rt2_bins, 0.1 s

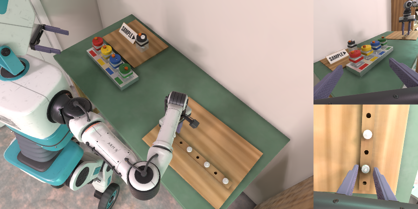R 245 -510 41, 0 0 -100, -91 42 0, 41. L 444 202 118, 33 -92 -21, -94 -33 0, 128. Base. Camera -199 -640 996, 48 23 -84, 43 -90 0

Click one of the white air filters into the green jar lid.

0 128 128 126 128 128 128 180 128 128 128 128 128 128 0 128 128 128
